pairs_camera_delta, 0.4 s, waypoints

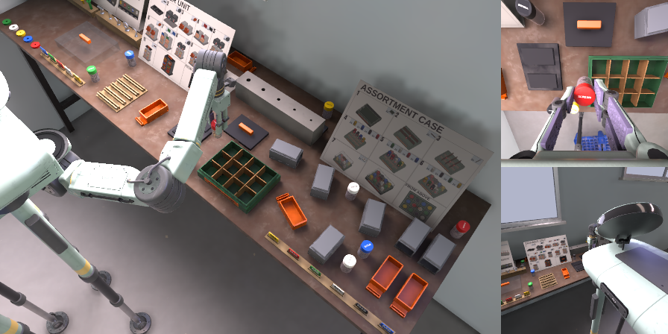R -108 -138 1273, -2 55 83, 75 56 -36, 32. Base. Camera 1143, 0 -56 -83

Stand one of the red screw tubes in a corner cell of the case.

position x=+46 y=+26 z=+14 rotation rx=-0.1 ry=+0.6 rz=-0.4 grip=-6
